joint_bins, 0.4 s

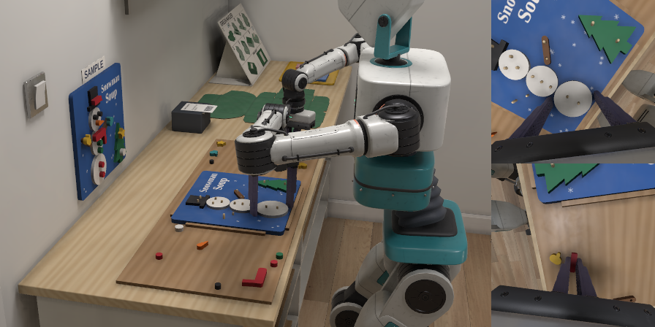R joints 80 77 -94 128 79 -80 -20, 334 -317 824, 0 0 -100, 95 -31 0, 13. L joints 83 20 -95 113 81 -86 41, 346 29 833, 0 0 -100, -79 -61 0, 100. Torso joints 330. Base. Camera 132 1714 1701, 15 -90 -40, -98 -17 1

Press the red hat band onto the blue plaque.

130 129 130 129 130 126 128 24 130 128 130 129 131 126 128 182 128 128 128 128
